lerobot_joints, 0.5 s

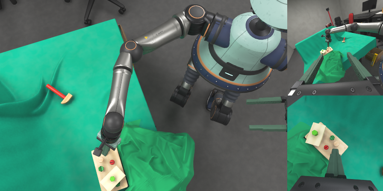R joints 94 37 -85 55 -103 75 28, 668 -333 181, 44 -7 -89, -14 -99 0, 0. L joints 70 46 -21 127 -81 73 -2, 362 70 420, 36 -87 -34, -93 -29 -24, 80. Torso joints 210. Camera 646 -168 1137, -26 -13 -96, -43 90 0
{"right_j1.pos": 94.5, "right_j2.pos": 36.6, "right_j3.pos": -85.3, "right_j4.pos": 55.4, "right_j5.pos": -103.5, "right_j6.pos": 74.8, "right_j7.pos": 27.9, "right_grip.pos": 0, "left_j1.pos": 70.5, "left_j2.pos": 45.6, "left_j3.pos": -20.6, "left_j4.pos": 127.3, "left_j5.pos": -80.7, "left_j6.pos": 72.7, "left_j7.pos": -2.3, "left_grip.pos": 100, "t1.pos": 210.2}

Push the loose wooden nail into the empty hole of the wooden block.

{"right_j1.pos": 92.1, "right_j2.pos": 38.6, "right_j3.pos": -86.1, "right_j4.pos": 58.3, "right_j5.pos": -102.6, "right_j6.pos": 75.3, "right_j7.pos": 28.6, "right_grip.pos": 0, "left_j1.pos": 71.0, "left_j2.pos": 45.0, "left_j3.pos": -21.4, "left_j4.pos": 126.7, "left_j5.pos": -81.1, "left_j6.pos": 72.8, "left_j7.pos": -2.3, "left_grip.pos": 100, "t1.pos": 208.8}
